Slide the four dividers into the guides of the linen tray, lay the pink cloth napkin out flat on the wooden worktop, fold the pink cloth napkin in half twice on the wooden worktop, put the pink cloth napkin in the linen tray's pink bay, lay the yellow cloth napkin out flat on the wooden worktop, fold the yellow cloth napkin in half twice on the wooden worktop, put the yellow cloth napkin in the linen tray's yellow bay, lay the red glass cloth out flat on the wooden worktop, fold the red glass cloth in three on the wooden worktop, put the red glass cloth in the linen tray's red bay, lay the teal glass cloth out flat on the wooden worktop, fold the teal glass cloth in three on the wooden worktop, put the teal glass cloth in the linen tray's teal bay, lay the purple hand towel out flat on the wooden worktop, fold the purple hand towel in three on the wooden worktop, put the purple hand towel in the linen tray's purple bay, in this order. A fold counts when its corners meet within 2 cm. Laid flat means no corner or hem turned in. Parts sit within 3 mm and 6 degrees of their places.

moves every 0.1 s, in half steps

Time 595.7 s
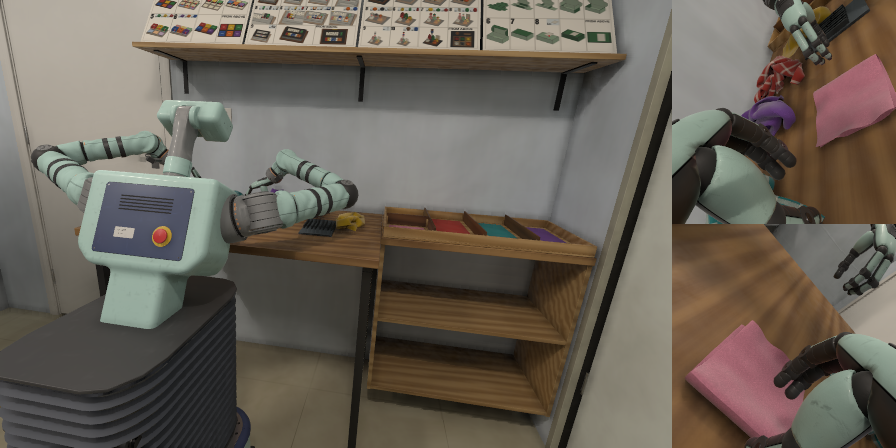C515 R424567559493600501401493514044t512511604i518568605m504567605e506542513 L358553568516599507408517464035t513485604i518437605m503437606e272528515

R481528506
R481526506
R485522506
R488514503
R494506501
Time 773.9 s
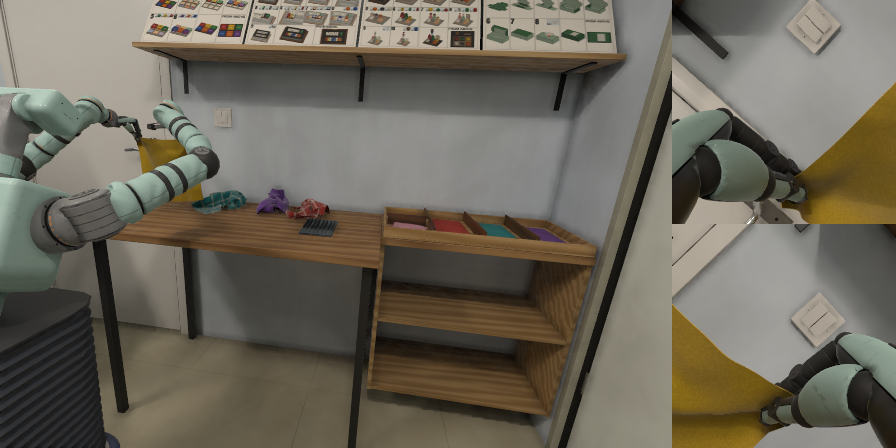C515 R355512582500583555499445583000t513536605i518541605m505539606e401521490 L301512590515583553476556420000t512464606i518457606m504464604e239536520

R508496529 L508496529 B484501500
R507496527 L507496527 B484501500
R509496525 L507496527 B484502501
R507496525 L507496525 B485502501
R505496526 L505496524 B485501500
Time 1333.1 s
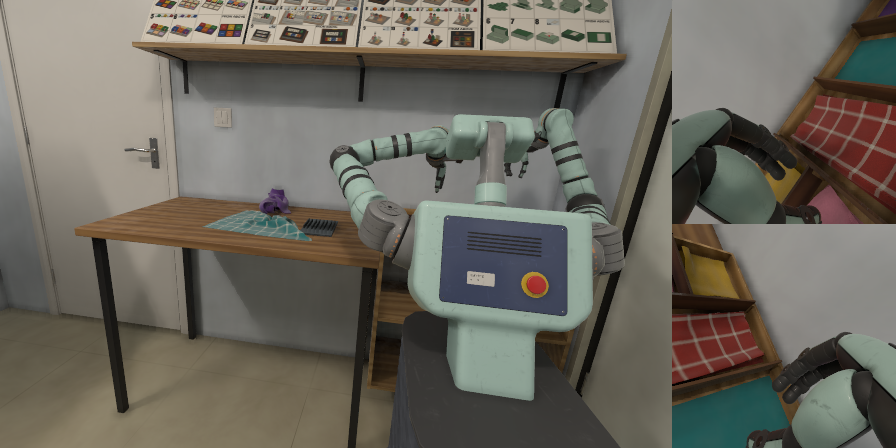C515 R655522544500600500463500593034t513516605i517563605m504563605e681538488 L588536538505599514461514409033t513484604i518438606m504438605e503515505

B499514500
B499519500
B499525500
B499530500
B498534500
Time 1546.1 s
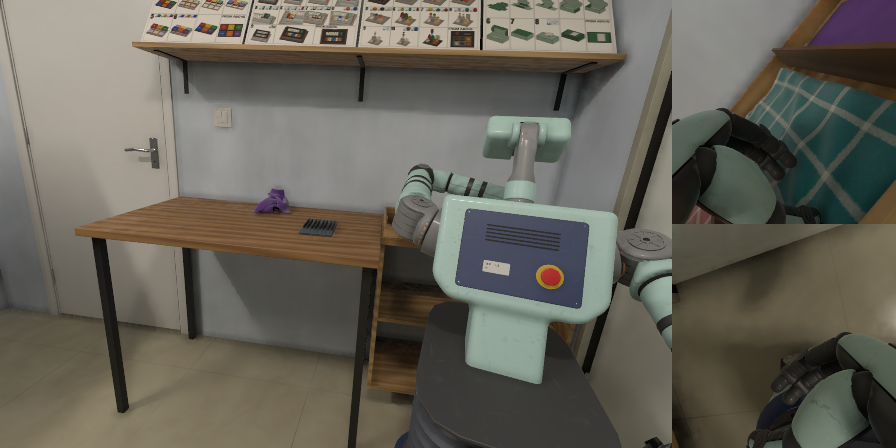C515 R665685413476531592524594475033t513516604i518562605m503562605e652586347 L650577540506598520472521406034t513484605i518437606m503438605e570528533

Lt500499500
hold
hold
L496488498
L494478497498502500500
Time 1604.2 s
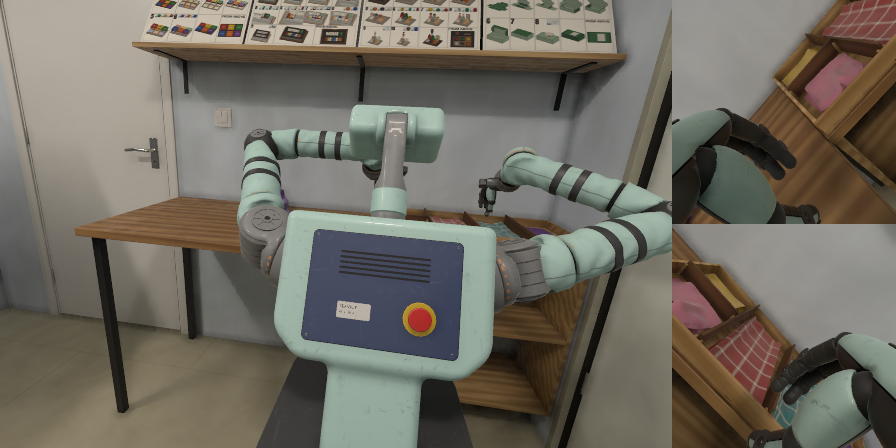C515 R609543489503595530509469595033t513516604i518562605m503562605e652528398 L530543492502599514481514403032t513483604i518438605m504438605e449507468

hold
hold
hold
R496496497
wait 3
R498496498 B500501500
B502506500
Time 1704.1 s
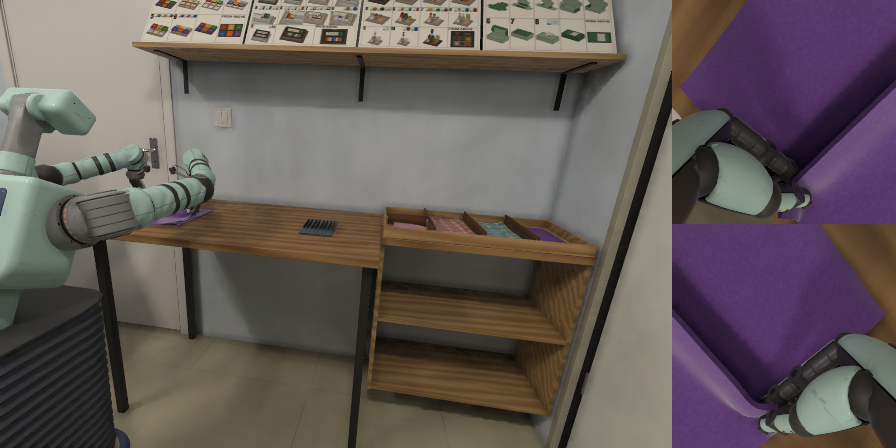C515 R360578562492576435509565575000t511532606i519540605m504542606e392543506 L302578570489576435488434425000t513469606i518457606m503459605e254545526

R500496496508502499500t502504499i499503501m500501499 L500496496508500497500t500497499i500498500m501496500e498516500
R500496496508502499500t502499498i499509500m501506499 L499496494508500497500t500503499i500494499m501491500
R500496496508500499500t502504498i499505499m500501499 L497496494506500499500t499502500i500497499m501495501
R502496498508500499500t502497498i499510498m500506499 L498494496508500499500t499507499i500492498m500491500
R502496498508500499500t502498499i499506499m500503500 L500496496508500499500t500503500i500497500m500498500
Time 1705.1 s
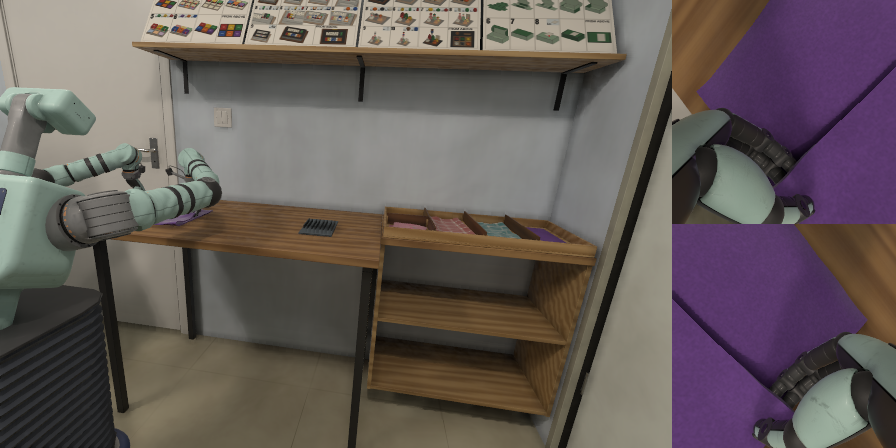C515 R360578562493584447511554584018t513525604i518555605m503554605e399545503 L301578570491584447486446417017t512475604i518446605m504445605e248549526

R502496498508500499500t500498500i500501500m500502500 L502496498506500499500t500502500m500499500
R500496498506500499500 L500496498506500499500i500499500
R500496498506500499500t500498500i500502500m500502500 L500496498508500499500t500502500i500499500m500498500
R500494496508500499500m500501500 L500496500508500499500
R500494498508500499500 L500496498508500499500
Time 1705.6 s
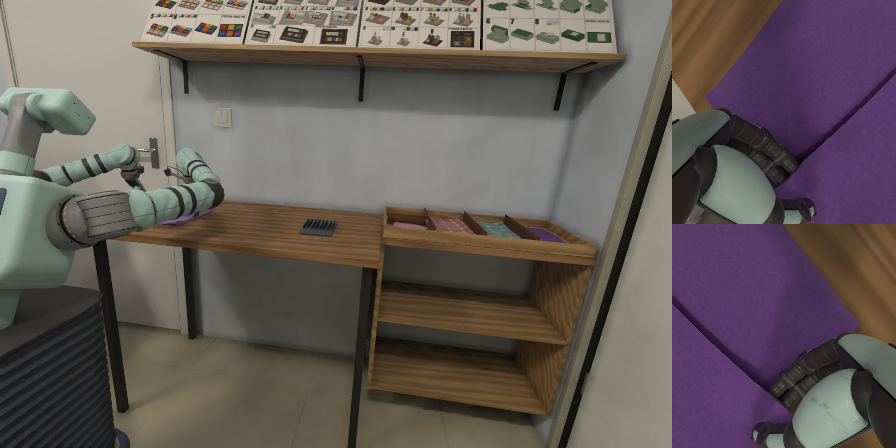C515 R360578563494588453512547587022t513522604i518557605m503557605e401546502 L302578571492588453486452413022t512478604i518444605m504443605e246550526

L500496498
R500496496502500500500
hold
hold
R500496500502500500500 L500496498502500500500i500499500
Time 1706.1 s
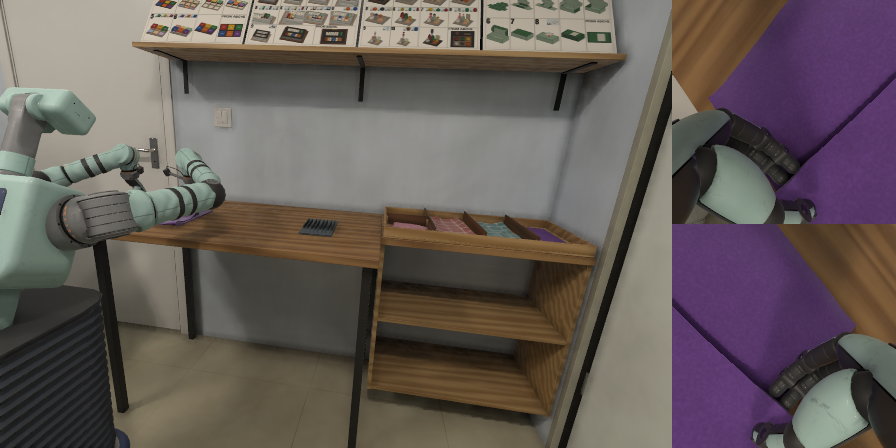C515 R360578563494589455512545588023t513522604i518557605m503557605e402546502 L302578571492589455486454412022t512478604i518443605m504443605e246551526

R500496502504500500500t500499500i500501500m500501500 L500498502506498499500t500501500i500498500m500499500
R500498504508502499500 L500498504508498499500
R501498506510502499500t500498500i500502500m500502500 L500496504510498497500t500502500i500498500m500498500
R500498504512502499500t500498500 L502496502514498496500
R498498500516500498500t500497500i500502500m500503500 L502496500516500498500t501503500i500498500m500498500
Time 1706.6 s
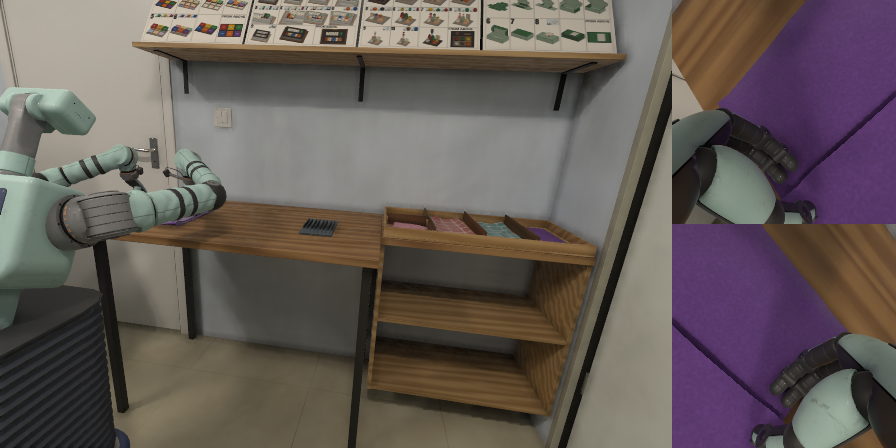C515 R360578565495592462513538591026t512520604i518559605m503559605e403547501 L302578573494593463486462408026t512480604i518441605m504441605e244552525

R498496496520498500500i500502500 L502496496520500498500m500498500
R495498493524498499500t500497500i500502500m500503500 L503498494524500495500t500503500i500498500m500498500
R495498493526500497500t500497500i500502500 L503498492526502495500t500503500i500498500m500498500
R495498493524498497500i500502500m500502500 L501498492524502495500i500497500m500498500e485532494
R495498495518498498500t500498500i500502500 L501500492520502498500t500502500m500498500
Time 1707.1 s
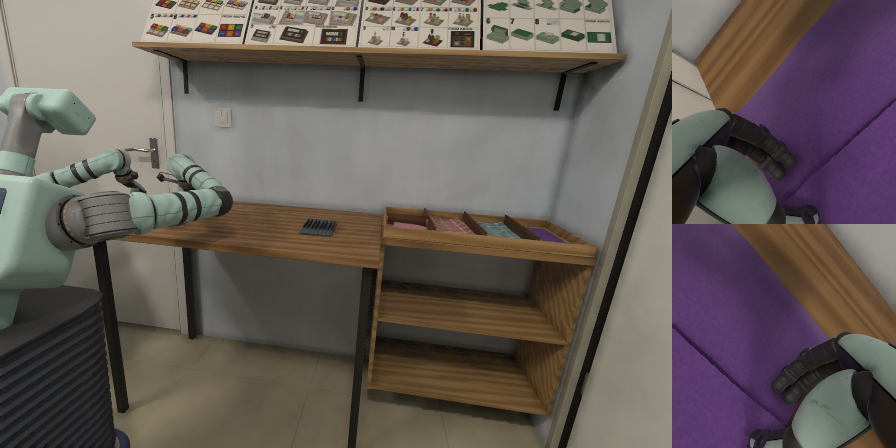C515 R359578564497599483512517598033t512517604i518562605m503562605e409551498 L303578572498599483484483403033t513483604i518438605m504438605e238558524

R496500497514500498500 L501500494514502498500
R498498496508500499500 L502498496
L500498498502500500500
L500498498
hold
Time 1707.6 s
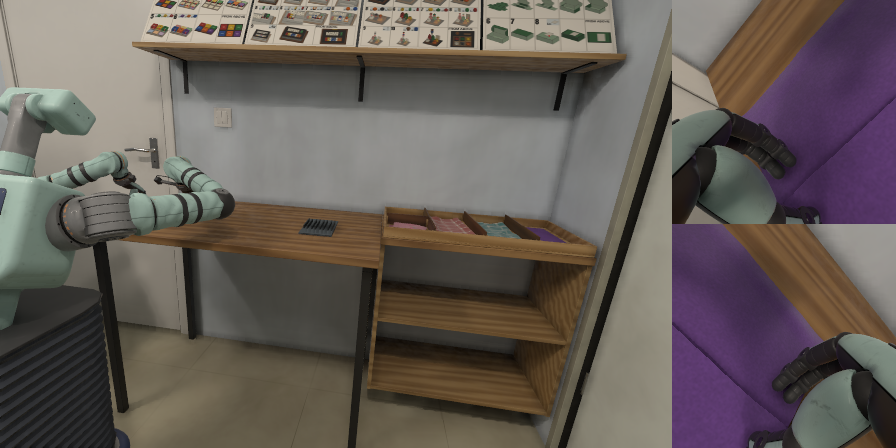C515 R359579564498599490512510599035t512516604i518563605m503563605e411552497 L303579572498600490484490402035t513484604i518436605m504437605e237560523

hold
hold
hold
R500498500 L500496498
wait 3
R499496494504500500500 L500496496504500500500
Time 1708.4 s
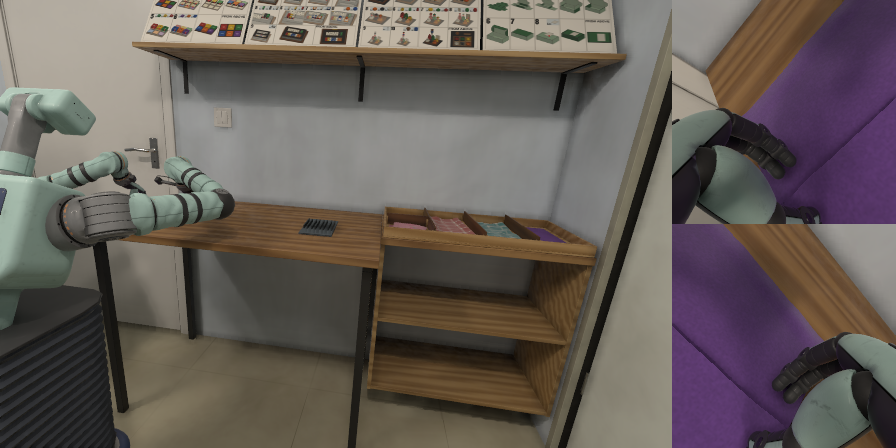C515 R359579565498599490512511599035t512516604i518563605m503563605e410552497 L304579572498599490484490402035t513484604i518436605m504437605e237560523

R499494492510500499500 L499496494510498499500
R499492492516502498500 L499494492516498498500
R499492490520502496500 L499492492520500498500
R497494488522500495500 L497494492522500497500
R497496490522500497500 L497494490522498495500
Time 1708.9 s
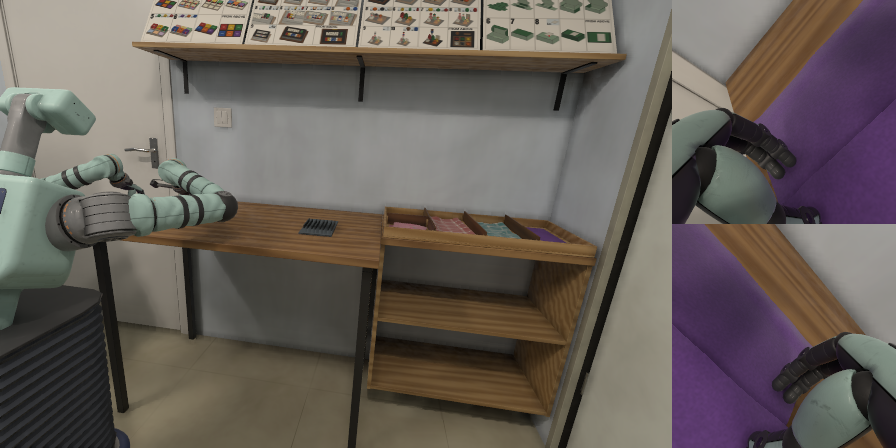C515 R358578563501600505513495599035t512515604i518563605m503563605e414554495 L303578571500600505484505401035t513485604i518436605m504437605e233562522

R499494490522502497500 L499494490520498496500
R499494490520502498500 L499494492520498498500
R499494492516502498500 L499494492516498498500
R499496492512500499500 L499494494512500499500
L500496496
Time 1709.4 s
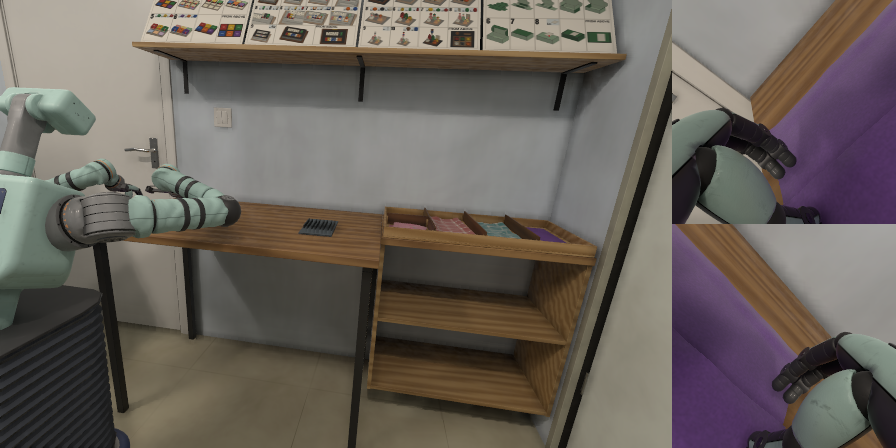C515 R358578562503598522514478597035t512515604i518563605m503563605e417556492 L303577570503598522486522403035t513485604i518436605m504437605e230566520

hold
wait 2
L500498498
R500498498
R498500498 L500500498
hold
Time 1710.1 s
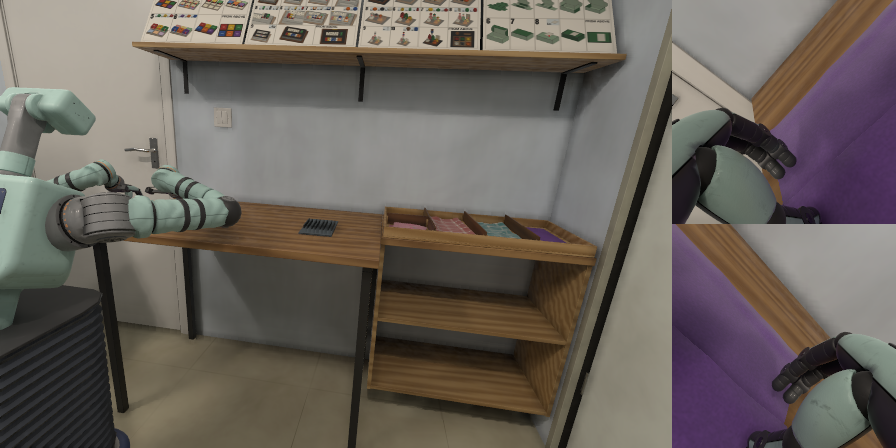C515 R358578562503598522514478597035t512516604i518563605m503563605e417557492 L303578570503597522486522404035t513485604i518436605m504437605e230566520

R500500498t501500500 L500500496
hold
L500500498
R500498498
R500500498
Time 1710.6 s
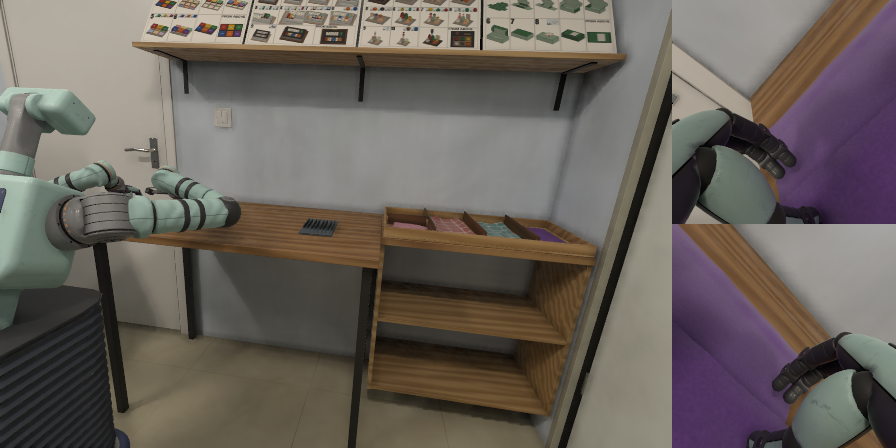C515 R358578562503598522514478597035t512516604i518563605m503563605e417557492 L303578570503597522486522404035t513484604i518436605m504437605e230566520

L500498498t500500501
hold
hold
Rt501499501 Lt500501500
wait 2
Lt501501500
B496500500
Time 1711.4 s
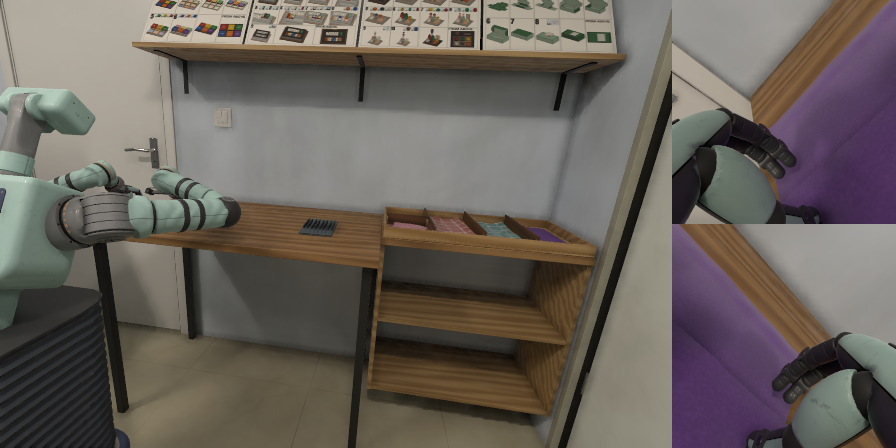C515 R358579562503598522514478597035t513516605i518563605m503563605e417557492 L303578570503597522486522404035t513484605i518436605m504437605e230566520

B483501500
Rt501498500 L499496494t501502500 B468501500
Rt501494500 B457502500
Rt500492500 Lt500507501 B455502500
Rt500493500 Lt499506501 B461502500
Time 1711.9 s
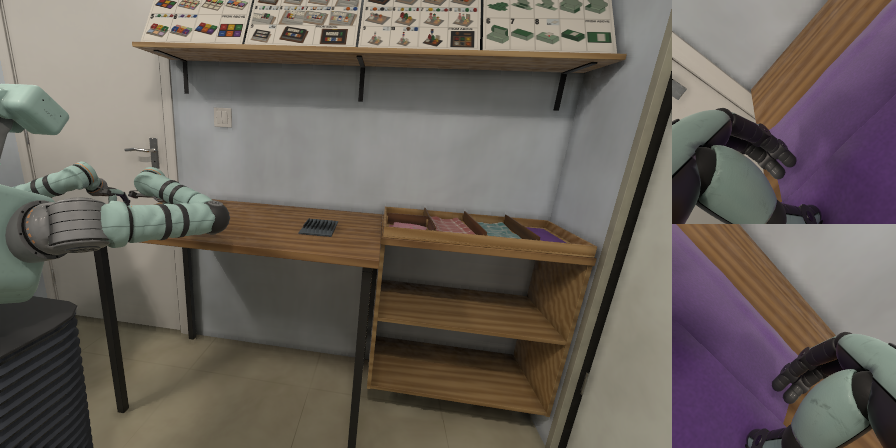C515 R354578542503597522514477596036t513515604i518563605m503563605e414557475 L299578550503597523486523404035t513485605i518436605m504437605e226566503

B475501500
Rt499500500 Lt499503500
hold
Lt500500499
Rt500502500
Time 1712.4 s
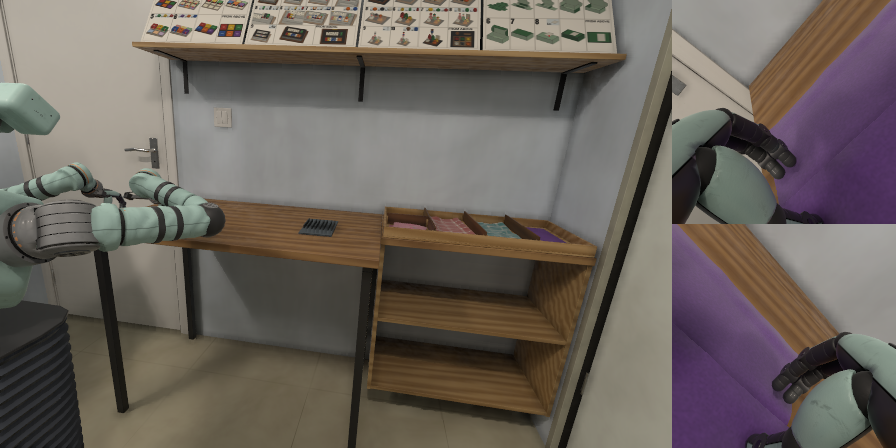C515 R354579539503598521514478597037t513513604i518563605m503563605e412557469 L299578547503598522486522403040t512489605i518436605m504437605e226566497

Rt500502500 Lt501497500
Rt500502500 Lt501497500
Lt500497500
Rt500501501 Lt500497500
Lt500497500
hold
R500498498500500500500 L500498498500500500500
R500500498496500500500 L500498500498500500500t501498500
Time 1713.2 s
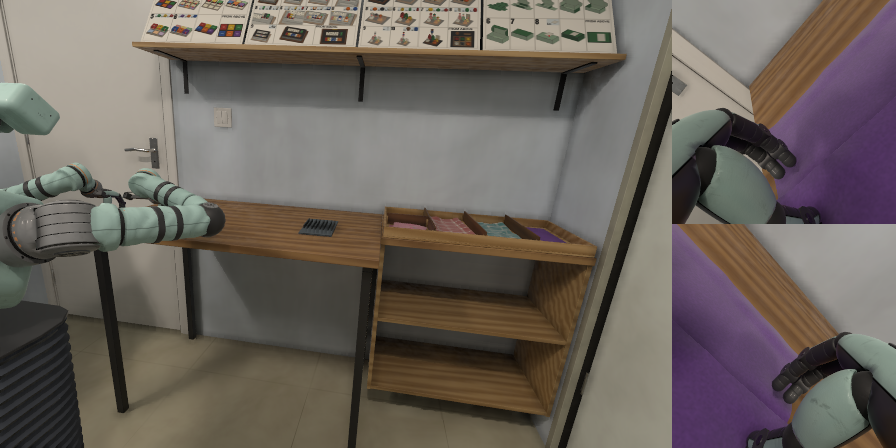C515 R354579539503598521514479597035t513516605i518563605m503563605e412557469 L299579547503598522486522403035t513484604i518436605m504437605e226566497

R500500500494500501500 L500500500494500501500
R500502500492500501500t500500499 L500502500492500501500
R500502500490500501500 L500502500490500501500
R500500502488500501500 L500500500490500501500
R500500502488500501500 L500500500490500501500t500500501
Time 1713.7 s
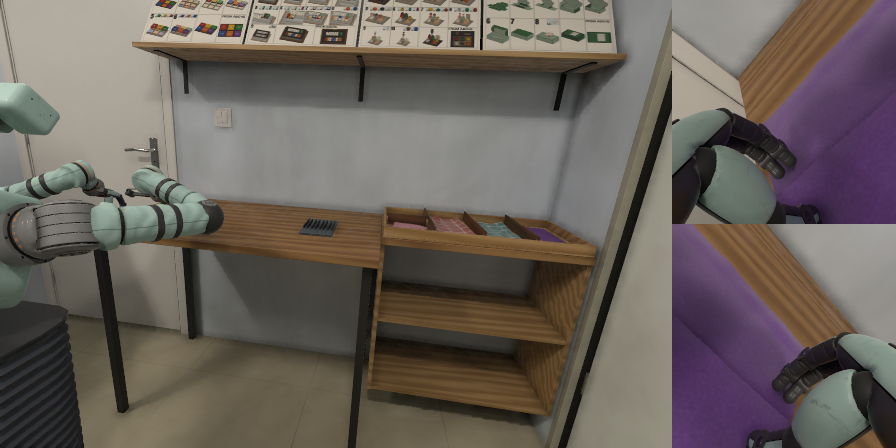C515 R354579539502599511514488598035t513516604i518563605m503563605e411556470 L299579547502599513486513402034t513483604i518436605m504437605e227565498

R500502500490500501500 L502500500490500501500t500501501
R500500500490500503500 L502502500490500501500
R500500500488500503500t500499500 L500502500490500501500
R500502500488500501500 L500500500490500501500t501502500
R500500500490500501500 L500500500490500501500
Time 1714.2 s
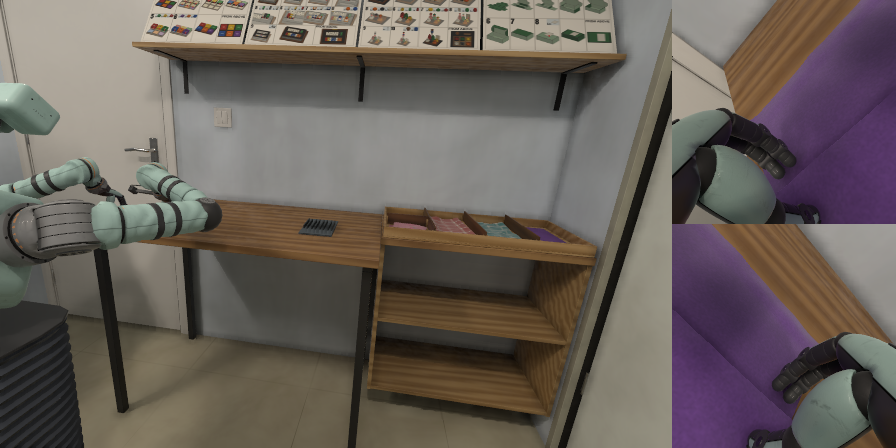C515 R354580539500600500514500599035t513516604i518563605m503563605e409554472 L299580548500600503485503401034t512483605i518436605m504437605e229563499

R500500500490500501500 L500502500490500501500t501503500
R498500500488500501500t500499501 L500502500490500503500
R500500500490500501500 L500500498490500503500
R500502498492500501500t500499501 L500500498494500501500
L500500498496500500500t500503500i500501500
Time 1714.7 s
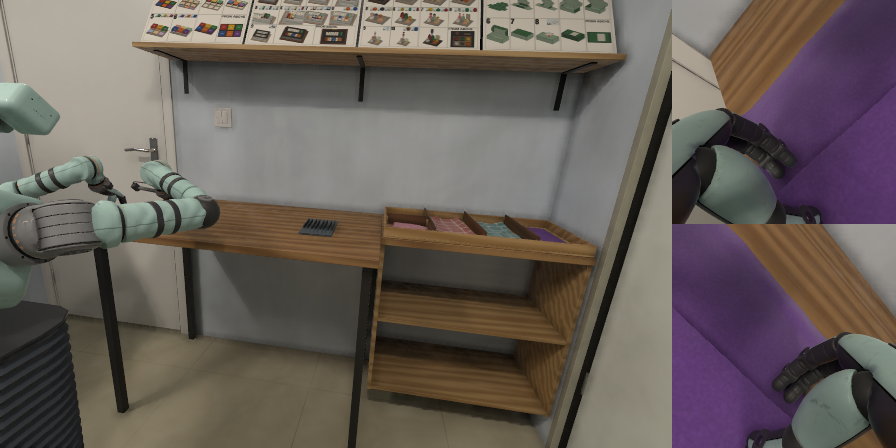C515 R354580539499600492514509599035t513516605i518564605m503563605e407553473 L299580548499600495485494401035t513484605i518436605m504437605e231561499

R500500498498500500500 L500500498
Rt500498500
Ri500499500 Li499501500
Lm499500500
Rt500497499i500502500m500503500 Lt500503500i499498500m499498500
R499502494 L500500496m499497500
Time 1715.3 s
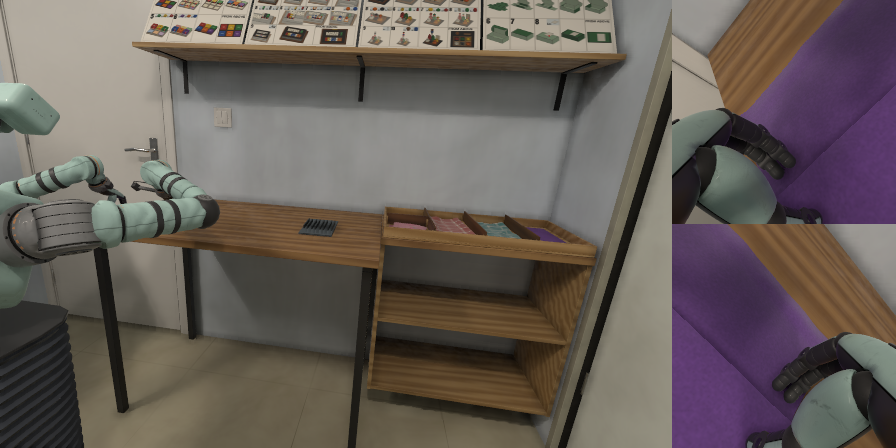C515 R354580539499600491514509599037t513514604i518564605m503564605e407553473 L299580548498600494485494401038t513487605i517436605m503436605e231561500

R499502492502500500500t500495500i500505501m500506501 L499500492502500498500t500505499i500495499m500495500
R499502492504500500500t500495500m500505501 L499502492t500505499i500495499m500495500
Rt500492500i499506500m500507500 L499500494502500500500t500507500i501494500m500494501
R499502494502500500500m500507500 L499500494t500507500i501494500m500494500
R499502494t500494500i500505500 L499502494t500506500m501494500
